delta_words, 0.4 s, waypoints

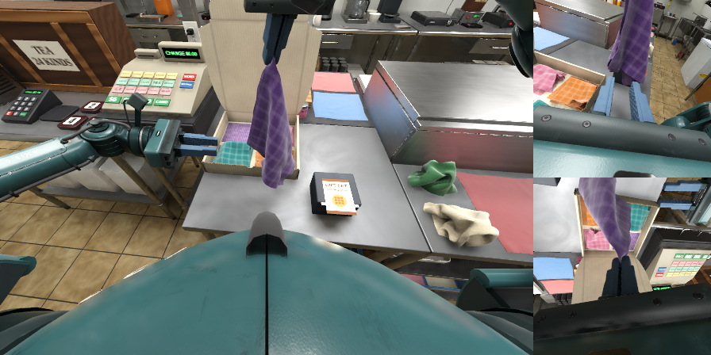R 8 105 338, -20 90 38, -95 -8 -31, 2. L -127 280 311, 97 20 10, 11 0 -99, 24. Base. Head 0 52. Camera 497, 0 79 62, 100 0 0

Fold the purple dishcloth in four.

R left 1 near 1 tipaway 2 ccw 11 tipright 4 close 2 L right 17 down 1 near 6 tipaway 0 B500500500 E499500
